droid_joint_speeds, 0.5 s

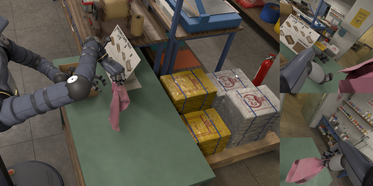R joints 115 14 -104 88 71 -108 115, 592 -96 1309, 14 -16 -98, 64 -74 21, 0, tips 13 39 124, 25 52 126, 6 57 125, -10 43 56, -22 42 51. L joints 34 26 -61 123 -21 -83 138, 546 35 1160, 70 -59 -40, -65 -76 -1, 39, tips 15 -20 124, 24 -74 126, 7 -74 125, -10 -40 66, -22 -39 60. Torso joints 868. Base. Camera 245 -1033 2270, 31 62 -72, 93 -34 11

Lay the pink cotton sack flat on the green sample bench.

[0.00, -0.01, 0.00, 0.00, 0.00, -0.01, 0.00, 1.00, 0.000, 0.000, 0.000, 0.000, 0.000, 0.000, 0.000, 0.000, 0.000, 0.000, 0.000, 0.000, 0.000, 0.000, 0.000, 0.10, -0.32, -0.15, -0.53, -0.32, 0.12, 0.14, 0.62, 0.000, 0.005, 0.000, 0.000, -0.002, 0.000, 0.000, -0.002, 0.000, 0.000, 0.000, 0.000, 0.001, -0.002, -0.001, 0.000, 0.000, 0.000, 0.000]
